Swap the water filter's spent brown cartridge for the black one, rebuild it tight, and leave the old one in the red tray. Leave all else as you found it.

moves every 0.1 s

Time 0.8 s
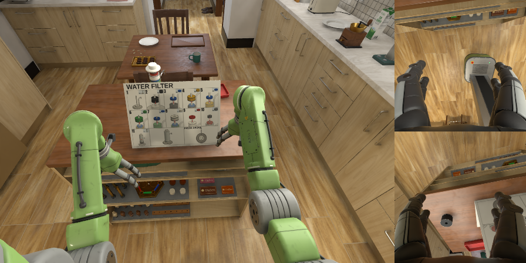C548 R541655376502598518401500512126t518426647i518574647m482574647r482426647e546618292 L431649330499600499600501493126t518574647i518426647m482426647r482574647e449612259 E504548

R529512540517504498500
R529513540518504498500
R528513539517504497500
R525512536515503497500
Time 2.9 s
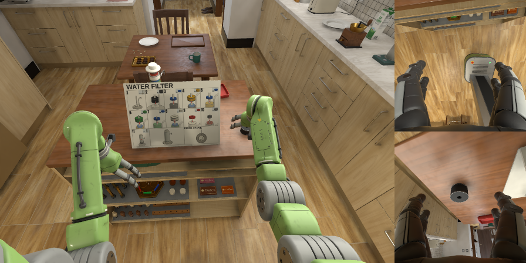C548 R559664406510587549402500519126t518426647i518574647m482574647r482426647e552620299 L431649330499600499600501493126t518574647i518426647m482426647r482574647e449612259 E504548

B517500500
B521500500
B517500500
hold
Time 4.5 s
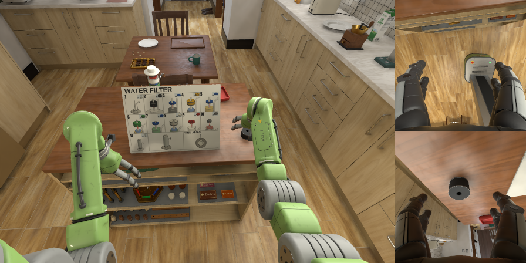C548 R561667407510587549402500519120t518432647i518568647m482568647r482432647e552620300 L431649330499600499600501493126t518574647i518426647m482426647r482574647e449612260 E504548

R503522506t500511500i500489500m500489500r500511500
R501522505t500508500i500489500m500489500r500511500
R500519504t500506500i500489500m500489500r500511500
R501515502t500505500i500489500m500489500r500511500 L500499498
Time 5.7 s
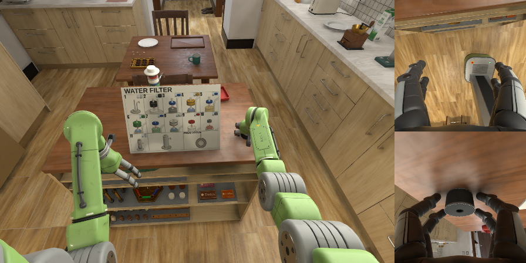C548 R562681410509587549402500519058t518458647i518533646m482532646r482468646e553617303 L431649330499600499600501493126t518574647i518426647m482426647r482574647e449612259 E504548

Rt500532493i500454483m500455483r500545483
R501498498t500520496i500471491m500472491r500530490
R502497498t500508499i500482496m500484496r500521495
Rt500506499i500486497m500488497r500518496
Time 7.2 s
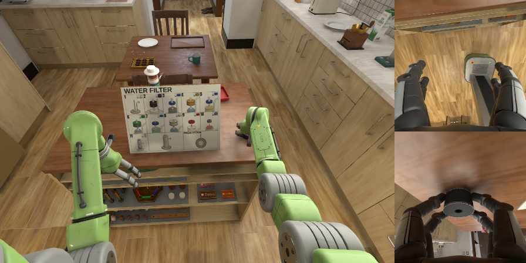C548 R562680410509587549402500519044t519466646i518527645m482525645r482470645e553618302 L431649330499600499600501493126t518574647i518426647m482426647r482574647e449612259 E504548

hold
hold
R500496499 L500496499
R500489499e500490501 L500490499e500490502
R500480499e500481501 L500481499e500482501
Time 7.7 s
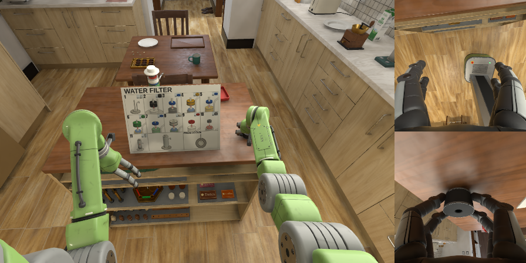C548 R562679410509587549402500519044t519466646i518527645m482525645r482470645e553618302 L431649330499600499600501493126t518574647i518426647m482426647r482574647e449612259 E504548

R501474498e500476501 L500476498e500478502
R501475497e500476501 L501475498e500479502
R500477498e500476502 L501477498e500479502
R500483499e500477502 L500484499e500482501
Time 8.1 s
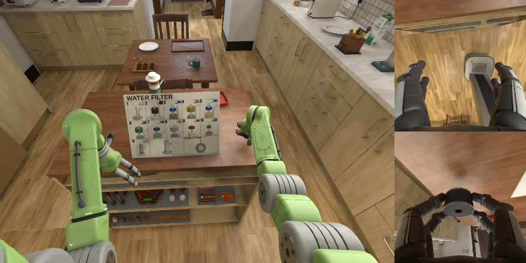C548 R562679410510587549402500519044t519466646i518527645m482525645r482470645e553618302 L431648330499600499600501493126t518574647i518426647m482426647r482574647e449612259 E504548

Re500486502 L500493499
hold
hold
hold
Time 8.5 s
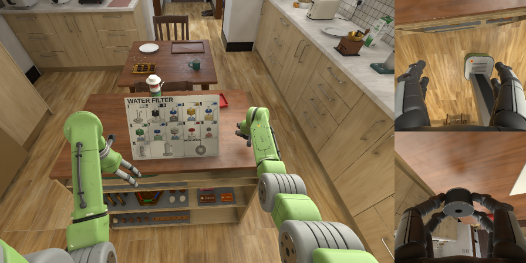C548 R562680410510587549402500519044t519466646i518527645m482525645r482470645e553618302 L431650330499600499600501493126t518574647i518426647m482426647r482574647e449613259 E504548

hold
R499490498
R499481497
R498476491
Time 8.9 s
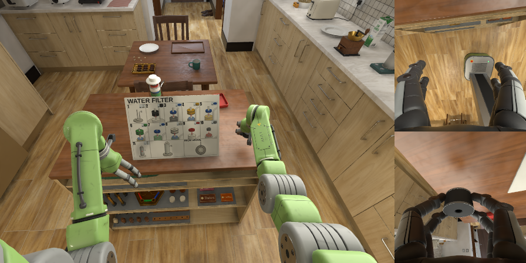C548 R562676410509587549402500519044t519466646i518527645m482525645r482470645e553618302 L431650330499600499600501493126t518574647i518426647m482426647r482574647e449612259 E504548

R497478481
R494480467499499500500
R492484456
R490491449499498500500
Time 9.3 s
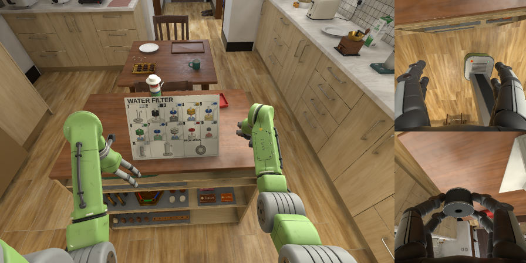C548 R560668398509587549402500518044t519466646i518527645m482525645r482470645e552627291 L431650330499600499600501493126t518574647i518426647m482426647r482574647e449612259 E504548

R489497446499498500500
R489501446498498500500
R490503446498498500500
R490504447498498500500i501484496r501520495
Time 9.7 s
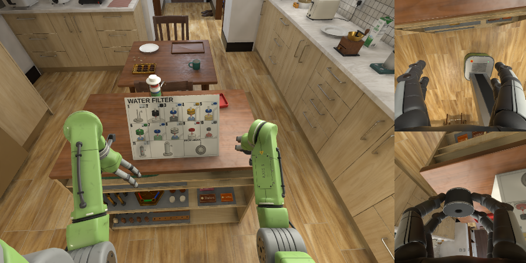C548 R555668376508587548401500515044t519466646i518527645m482525645r482470645e551637272 L431649330499600499600501493126t518574647i518426647m482426647r482574647e449612259 E504548

R490506446498498500500i501484496r501520495
R489507445498498501500i501484496r501520495
R490507445498498501500i501484496r501520495
R492507448498498500500i501484496m501487497r501520495
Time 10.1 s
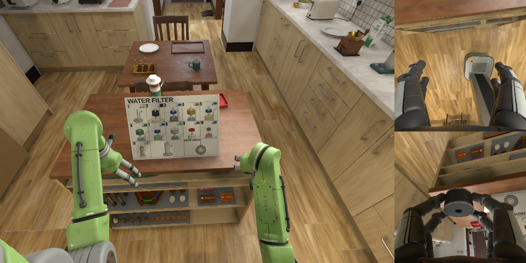C548 R551670353506588547401499513044t519466646i518527645m482525645r482470645e550642252 L431650330499600499600501493126t518574647i518426647m482426647r482574647e449612259 E504548

R494507453i501484496m501487497r501520495
R496506464498499500500i501484495m501487496r501520495
R498504476i501484495m501487496r501519495
R499502487i501484495m501487496r501519495
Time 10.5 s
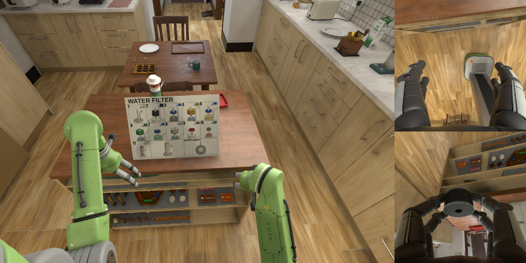C548 R549672339505589546401500511044t519467646i518527645m482525645r482470646e551644238 L431649331499600499600501493126t518574647i518426647m482426647r482574647e449612260 E504548

Ri501484495m501487496r501520495
Ri501484495m501487496r501520495
Ri501484495m501487496r501520495
Ri501484495m501487496r501520495
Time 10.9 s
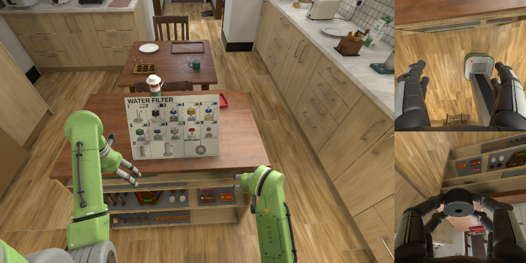C548 R549673337505589545401500511044t519467646i518527645m482525645r482470646e551644237 L431650330499600499600501493126t518574647i518426647m482426647r482574647e449612260 E504548

Ri501484495m501487496r501520495
Ri501484495m501487496r501520495 B500501500
Ri501484495m501487496r501520495 B500503499
Ri501484495m501487496r501520495 B500507498
Ri501484495m501487496r501520495 B500512497
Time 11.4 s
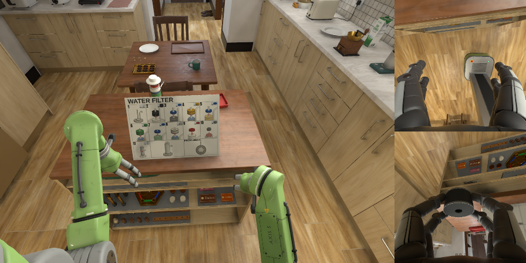C548 R549673337505589545401500511044t519466646i518527645m482525645r482470646e550644237 L431649331499600499600501493126t518574647i518426647m482426647r482574647e448612260 E504548

Ri501484495m501487496r501520495 B500516496
R498499499i501484495m501487496r501520495 B500520495
Ri501484495m501487496r501520495 B500523495
Ri501484495m501487496r501520495 B500527494
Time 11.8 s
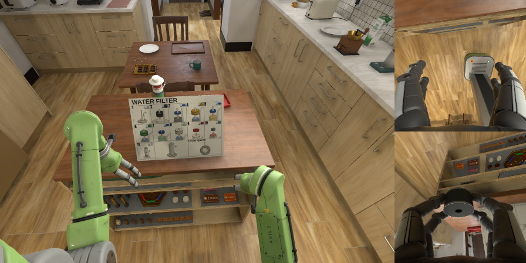C548 R549673337505589545401500511044t519466646i518527645m482525645r482470646e551644237 L431649331499600499600501493126t518574647i518426647m482426647r482574647e448612260 E504548

Ri501484495m501487496r501520495 B500531493
Ri501484495m501487496r501520495 B500535491
Ri501484495m501487496r501520495 B500538491
Ri501484495m501487496r501520495 B501541490
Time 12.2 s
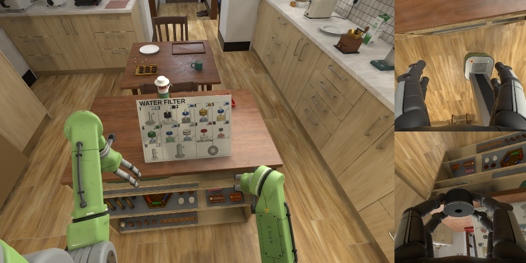C548 R549673337505589545401500511044t519466646i518527645m482525645r482470646e550644237 L431649331499600499600501493126t518574647i518426647m482426647r482574647e448612260 E504548

Ri501484495m501487496r501520495 B501544489
Ri501484495m501487496r501520495 B500547488
Ri501484495m501487496r501520495 B500551488
Ri501484495m501487496r501520495 B500553487
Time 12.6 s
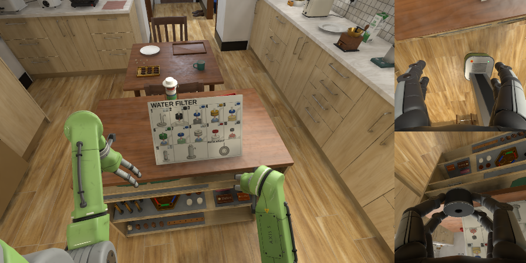C548 R549673337505589545401500511044t519466646i518527645m482525645r482470646e550644237 L431649330499600499600501493126t518574647i518426647m482426647r482574647e448612260 E504548

Ri501484495m501487496r501520495 B501555487
Rt499506499i501484495m501487496r501520495 B501558486
Ri501484495m501487496r501520495 B501561485
Ri501484495m501487496r501520495 B500562485
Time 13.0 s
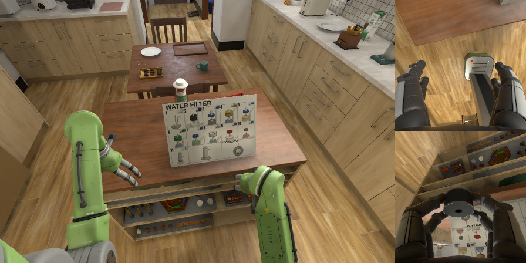C548 R549673337505589545401500511044t518466646i518526645m482525645r482470646e550644237 L431649331499600499600501493126t518574647i518426647m482426647r482574647e448612260 E504548

Ri501484495m501487496r501520495 B500564485
Ri501484495m501487496r501520495 B501565484
Ri501484495m501487496r501520495 B501567483
Ri501484495m501487496r501520495 B501568484
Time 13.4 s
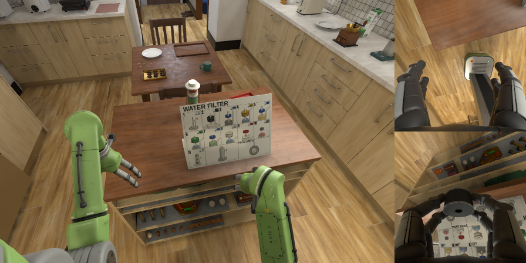C548 R549673337505589545401500511044t518466646i518526645m482525645r482470646e551644237 L431649331499600499600501493126t518574647i518426647m482426647r482574647e448613260 E504548

Ri501484495m501487496r501520495 B501568484
Ri501484495m501487496r501520495 B501569483
Ri501484495m501487496r501520495 B500569483
Ri501484495m501487496r501520495 B500570483
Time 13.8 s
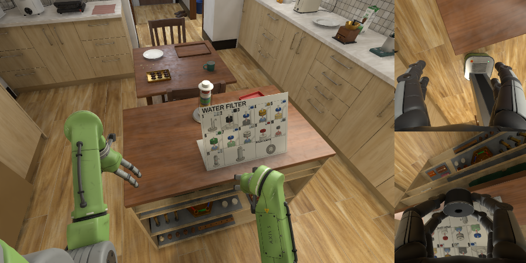C548 R549673337505589545401500511044t518466646i518526645m482525645r482470646e551644237 L431650331499600499600501493126t518574647i518426647m482426647r482574647e449612260 E504548

Ri501484495m501487496r501520495 B501570483
Ri501484495m501487496r501520495 B501570483
Ri501484495m501487496r501520495 B501569483
Ri501484495m501487496r501520495 B501568484
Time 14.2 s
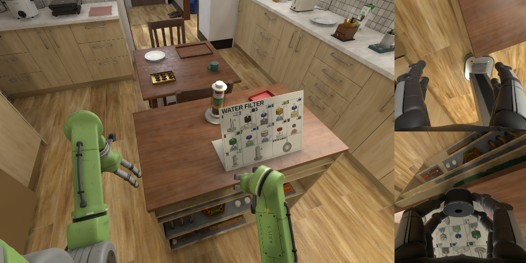C548 R549673337505589545401500511044t518466646i518526645m482525645r482470646e551644237 L431650331499600499600501493126t518574647i518426647m482426647r482574647e449612260 E504548

Ri501484495m501487496r501520495 B501567484
Ri501484495m501487496r501520495 B501566484
Ri501484495m501487496r501520495 B501565484
Ri501484495m501487496r501520495 B500562485
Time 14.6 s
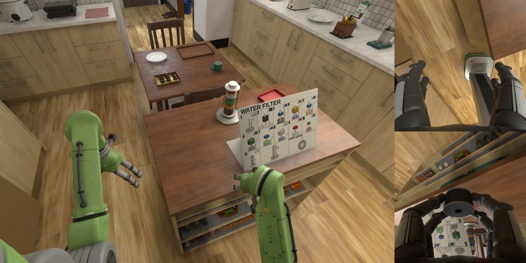C548 R549673337505589545401500511044t518466646i518526645m482525645r482470646e551644237 L431650331499600499600501493126t518574647i518426647m482426647r482574647e449612260 E504548

Ri501484495m501487496r501520495 B500560485
Ri501484495m501487496r501520495 B501559486
Ri501484495m501487496r501520495 B501557486
Ri501484495m501487496r501520495 B500554487
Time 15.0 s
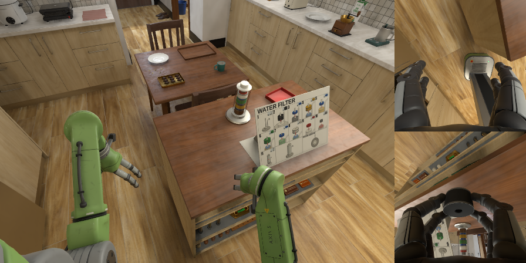C548 R549673337505589545401500511044t518466646i518526645m482525645r482470646e551644237 L431650331499600499600501493126t518574647i518426647m482426647r482574647e449613260 E504548

Ri501484495m501487496r501520495 B500552487
Ri501484495m501487496r501520495 B500549488
Ri501484495m501487496r501520495 B500545489
Ri501484495m501487496r501520495 B500542490
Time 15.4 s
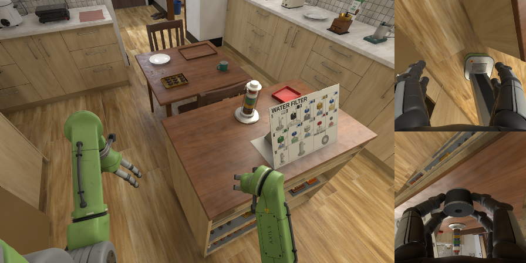C548 R549673337505589545401500511044t518466646i518526645m482525645r482470646e552644237 L432650330499600499600501493126t518574647i518426647m482426647r482574647e450612260 E504548

Ri501484495m501487496r501520495 B501539490
Ri501484495m501487496r501520495 B501536491
Ri501484495m501487496r501520495 B500532492
Ri501484495m501487496r501520495 B500529493
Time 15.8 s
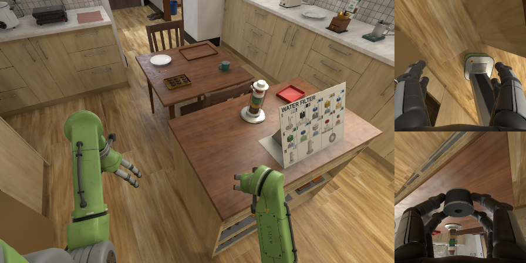C548 R549673337505589545401500511044t518466646i518526645m482525645r482470646e551644237 L432650331499600499600501493126t518574647i518426647m482426647r482574647e449612260 E504548

Ri501484495m501487496r501520495 B500525494
Ri501484495m501487496r501520495 B500521495
Ri501484495m501487496 B500517496
Ri501484495 B500513497
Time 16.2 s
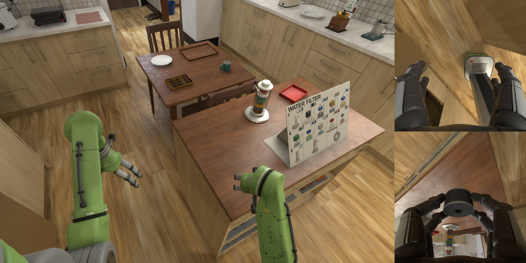C548 R549673337505589545401500511044t518466646i518526645m482525645r482470646e552644237 L432650331499600499600501493126t518574647i518426647m482426647r482574647e449612260 E504548

Ri501484495 B500509498
B500505499
hold
hold
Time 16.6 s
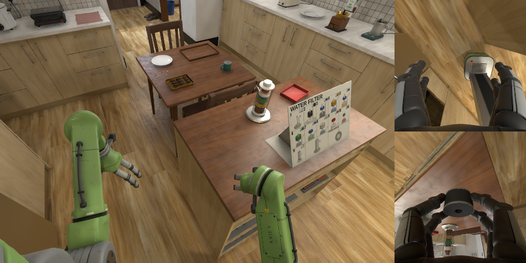C548 R549673337505589545401500511044t518466646i518526645m482525645r482470646e552644237 L432650330499600499600501493126t518574647i518426647m482426647r482574647e449612260 E504548

hold
E493500
E471502
E439504
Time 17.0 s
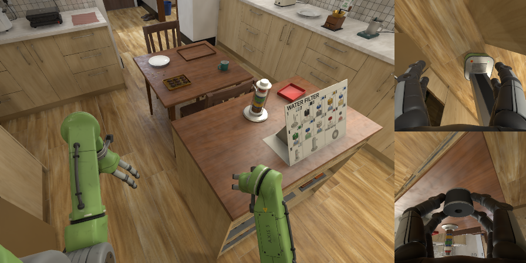C548 R546673339504589545400500508044t518466646i518526645m482525645r482470646e550644239 L428649328499600499600501496126t518574647i518426647m482426647r482574647e447612258 E503548

E410506
E395507
E402507
E428505
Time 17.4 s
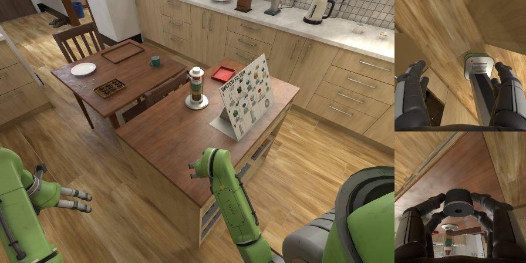C550 R500672348486589543405500469044t518466646i518526645m482525645r482470646e543643257 L396649293500600499594501535126t518574647i518426647m482426647r482574647e441612236 E480549

hold
Rt500506499
hold
hold
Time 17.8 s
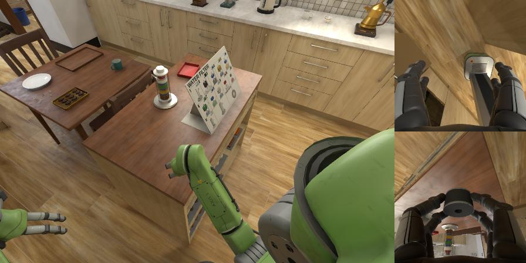C550 R484672347480589541410500456044t518466646i518526645m482524645r482470646e539643263 L388649278500600499588501547126t518574647i518426647m482426647r482574647e440612228 E472550

hold
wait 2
B502502500
B506505498
B513509497
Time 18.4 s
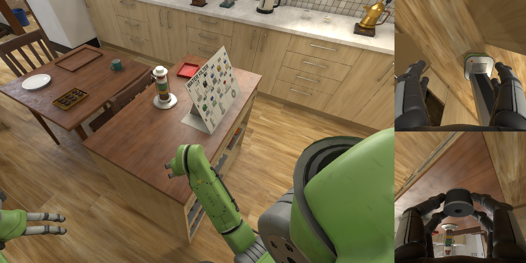C550 R483672347480589541410500456044t518466646i518526645m482524645r482470646e538643264 L387648278499600499588501547126t518574647i518426647m482426647r482574647e439612228 E472550

B519513495
B526518494
B532523493
B537527492
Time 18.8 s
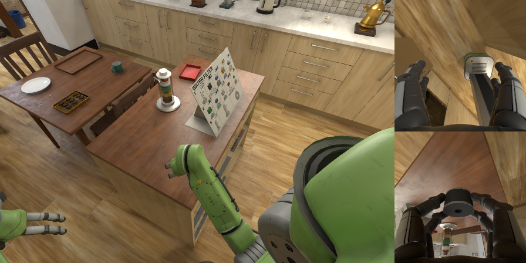C550 R483672347480589541410500456044t518466646i518526645m482524645r482470646e538643264 L387648278499600499588501547126t518574647i518426647m482426647r482574647e439612228 E472550

B542530490
B547533489
B551536488
B554538487
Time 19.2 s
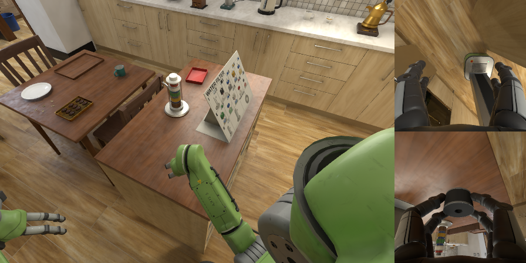C550 R483672347480589541410500456044t518466646i518526645m482524645r482470646e538643264 L388649278499600499588501547126t518574647i518426647m482426647r482574647e440612228 E472550

B557540486
B559541486
B560542486
B561543486
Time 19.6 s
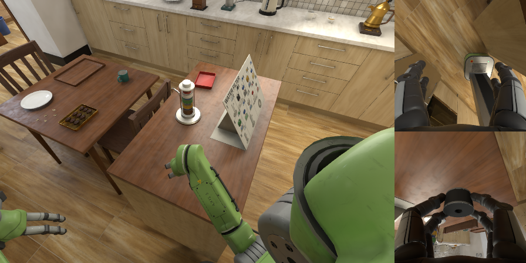C550 R484672347480589541410500456044t518466646i518526645m482524645r482470646e539643263 L388649278500600499588501547126t518574647i518426647m482426647r482574647e440612228 E472550

B561543486
B559541486
B557540486
B555539487
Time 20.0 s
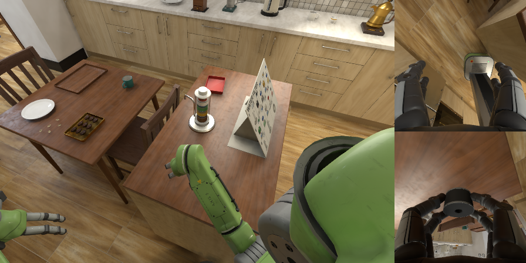C550 R484672347480589541410500456044t518466646i518526645m482524645r482470646e540643263 L388649278500600499588501547126t518574647i518426647m482426647r482574647e441612227 E472550

B553537488
B548534489
B543530489
B539527490
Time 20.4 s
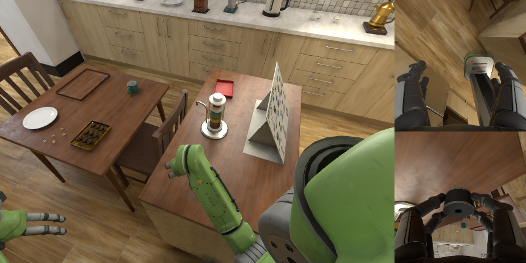C551 R484672346480589541410500456044t518466646i518526645m482524645r482470646e540643262 L388649278500600499588501547126t518574647i518426647m482426647r482574647e442612227 E472550

B534524492
B527520494
B521515495
B515511496
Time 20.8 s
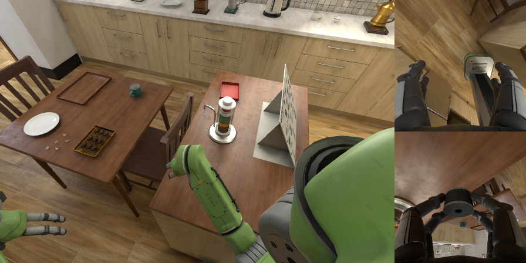C551 R484672346480589541410500456044t518466646i518526645m482524645r482470646e541643262 L389649278500600499588501547126t518574647i518426647m482426647r482574647e442612227 E472550

B508506498
hold
hold
R502502491500505500500
